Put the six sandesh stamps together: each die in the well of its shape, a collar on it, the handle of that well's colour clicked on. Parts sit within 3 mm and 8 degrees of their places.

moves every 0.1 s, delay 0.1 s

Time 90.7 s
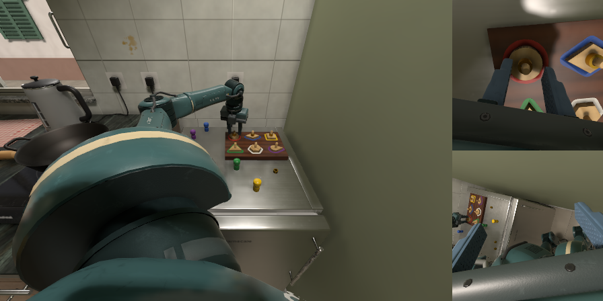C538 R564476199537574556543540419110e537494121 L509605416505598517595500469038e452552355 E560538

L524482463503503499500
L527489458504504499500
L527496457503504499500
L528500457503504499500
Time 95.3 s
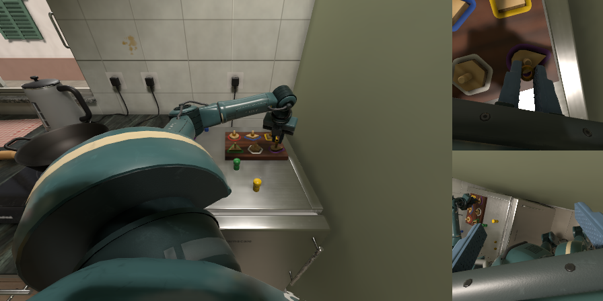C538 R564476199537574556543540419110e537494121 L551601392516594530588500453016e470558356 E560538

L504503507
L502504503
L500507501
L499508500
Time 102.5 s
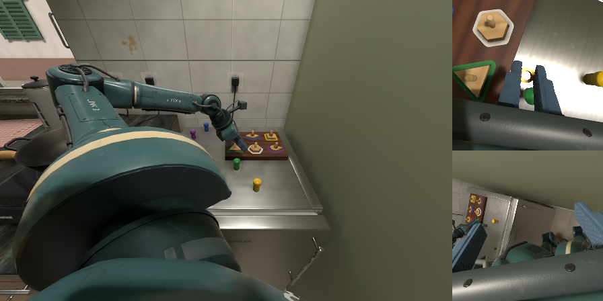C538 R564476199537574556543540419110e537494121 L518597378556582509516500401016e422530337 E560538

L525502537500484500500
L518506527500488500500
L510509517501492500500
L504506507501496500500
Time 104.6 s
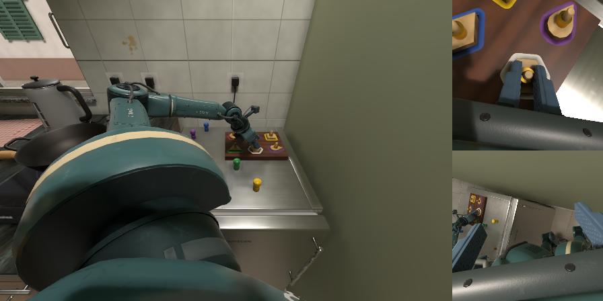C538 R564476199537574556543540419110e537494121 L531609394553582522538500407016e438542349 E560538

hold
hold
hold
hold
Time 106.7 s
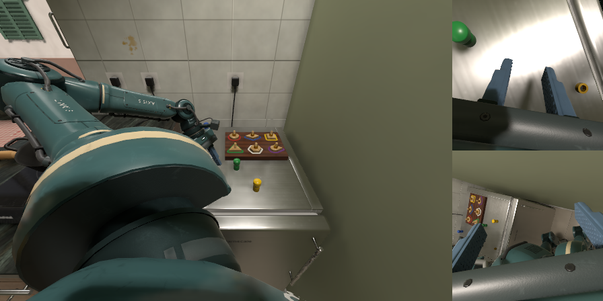C538 R564476199537574556543540419110e537494121 L487604351542585470442500419038e411525323 E560538

L465508467501524502500
L475508476500517501500
L486506486500510501500
L494503494
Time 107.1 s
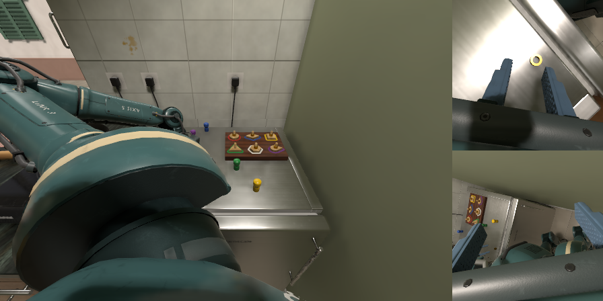C538 R564476199537574556543540419110e537494121 L472607337529586459418501443038e407523316 E560538

hold
hold
hold
L502507497
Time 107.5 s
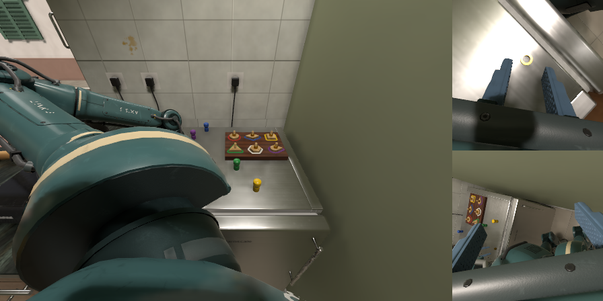C538 R564476199537574556543540419110e537494121 L471607336527587458416500446038e407522315 E560538

L505514493
L506519491500501500500
L506519491
L505516493
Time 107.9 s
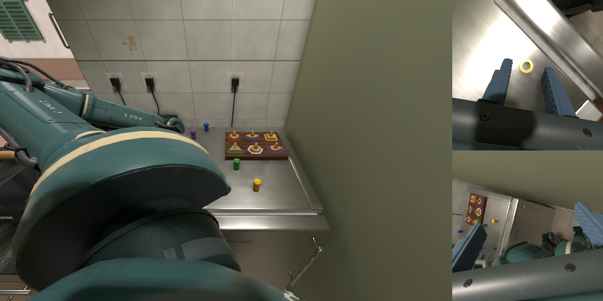C538 R564476199537574556543540419110e537494121 L472613333527587458415500447038e408523318 E560538

L504511495
hold
hold
hold
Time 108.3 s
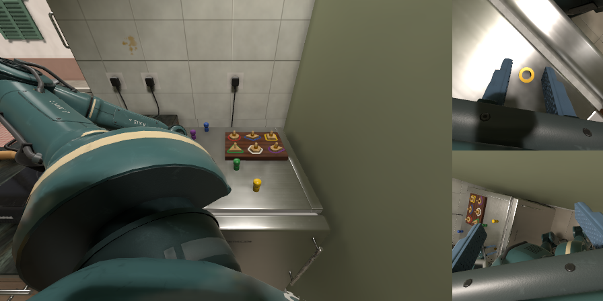C538 R564476199537574556543540419110e537494121 L474617331527587458415500447038e410524320 E560538

L500500500500500500462
hold
hold
hold
hold
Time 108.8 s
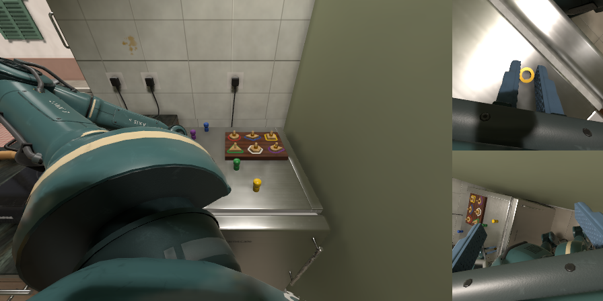C538 R564476199537574556543540419110e537494121 L474617331526587458415500447017e410524320 E560538

hold
L502496504500498500500
L506490510500495500500
L512485521500488500500
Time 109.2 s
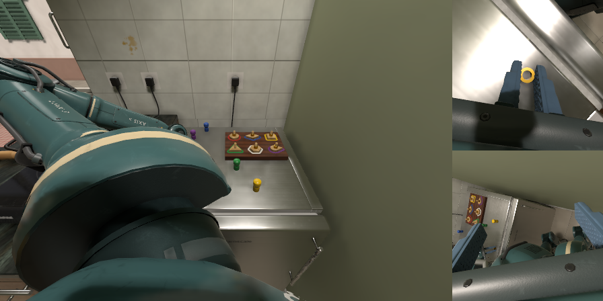C538 R564476199537574556543540419110e537494121 L474616332527587458416500445017e410524320 E560538

L518483532500479500500
L523484539500473499500e501505504
L524486542500471499500e502506506
L524487544500470500500
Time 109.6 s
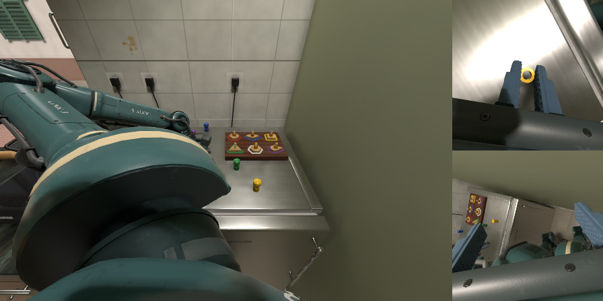C538 R564476199537574556543540419110e537494121 L482610346539587469437500422017e410525321 E560538

L523488545500470500500
L523489544500470499500
L523490544500470499500
L523491545500470500500
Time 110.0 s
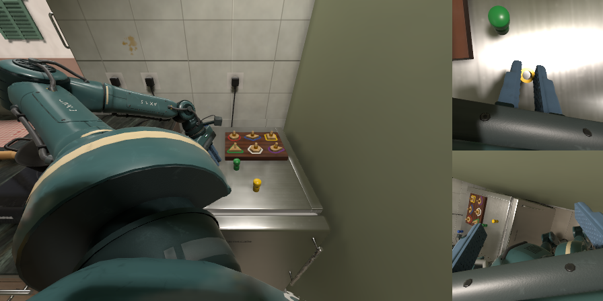C538 R564476199537574556543540419110e537494121 L492605365549586487476499403017e413526326 E560538

L522491545500471500500
L521492543501471500500
L519494541501473500500
L516496534500477499500e514506515
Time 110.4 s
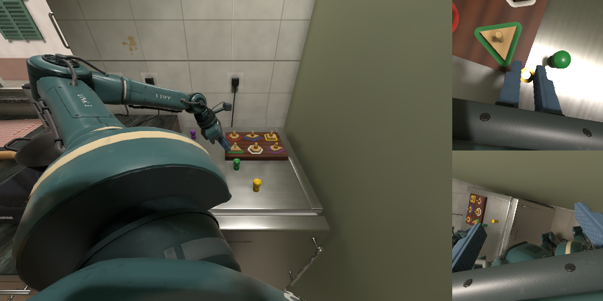C538 R564476199537574556543540419110e537494121 L501601383549587509518500402017e419525333 E560538

L511499524500483499500e510508511
L506500514500490500500
L503500506
hold
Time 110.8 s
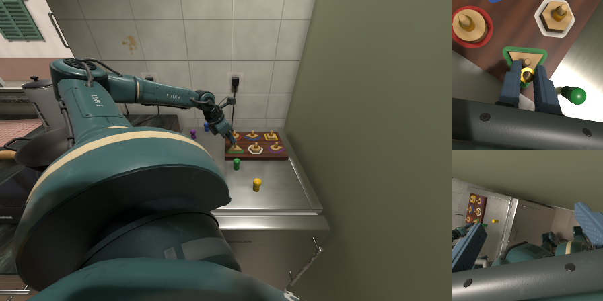C538 R564476199537574556543540419110e537494121 L506601392546587519538499407017e424528338 E560538

hold
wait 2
L506501502
L512502504
L511504503
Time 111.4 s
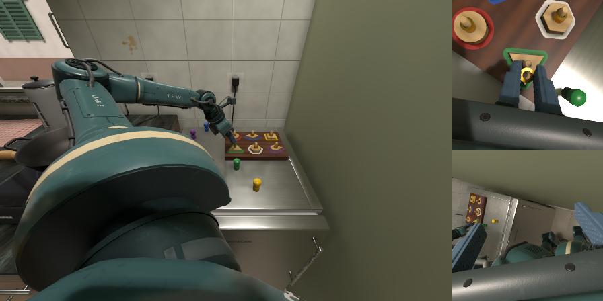C538 R564476199537574556543540419110e537494121 L506601392546587519538500407017e425528339 E560538

L504505501
L500506500
L499508500
L500511500
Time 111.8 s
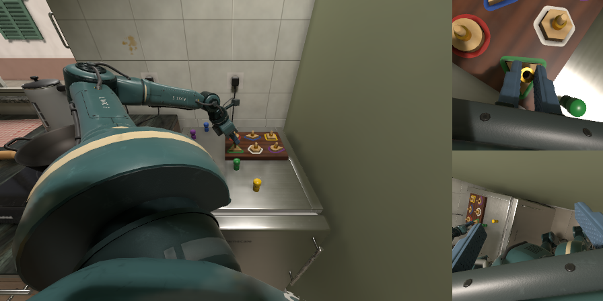C538 R564476199537574556543540419110e537494121 L509603393546587518538500407017e427530341 E560538

L500513500
L500513500
L500511500
L500507500
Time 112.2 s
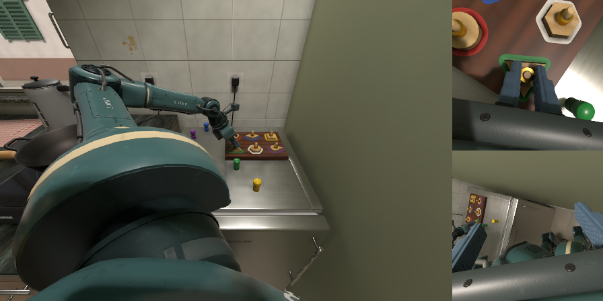C538 R564476199537574556543540419110e537494121 L509608393546587518538499407017e428531342 E560538

hold
hold
hold
L500500500500500500500
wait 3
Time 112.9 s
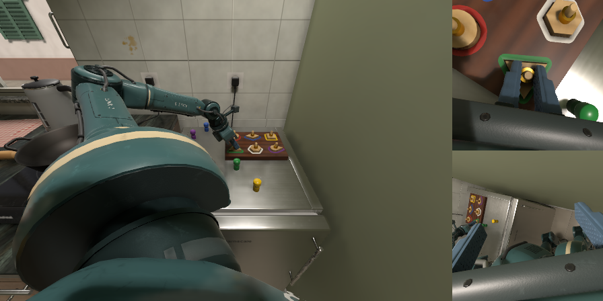C538 R564476199537574556543540419110e537494121 L509609393547586519538500407017e428531342 E560538

L500501500500500500530
hold
L500502500
hold
hold
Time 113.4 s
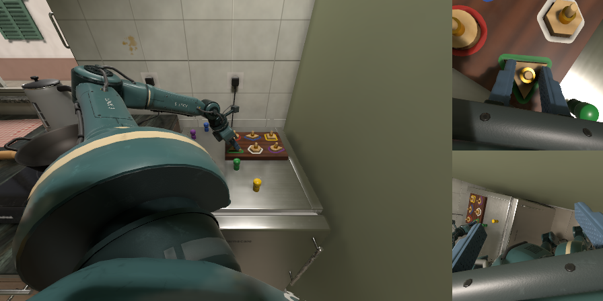C538 R564476199537574556543540419110e537494121 L509609394547586519538500407034e428531342 E560538

hold
hold
L500498500
L498495501
